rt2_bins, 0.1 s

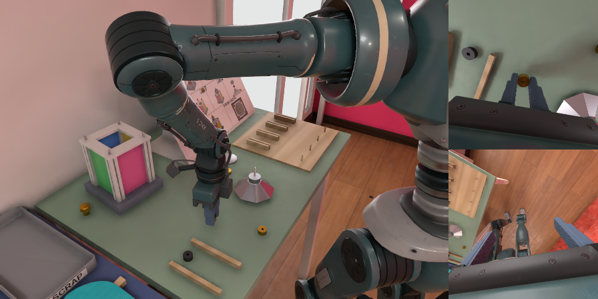R 357 -215 383, 0 0 -100, 0 -100 0, 110. L 134 434 29, 0 0 -100, 89 -45 0, 21. Base. Camera -458 493 614, 82 -12 -55, -15 -99 0

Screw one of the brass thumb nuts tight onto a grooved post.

0 128 128 128 128 128 128 0 130 130 135 128 128 135 222 128 128 128
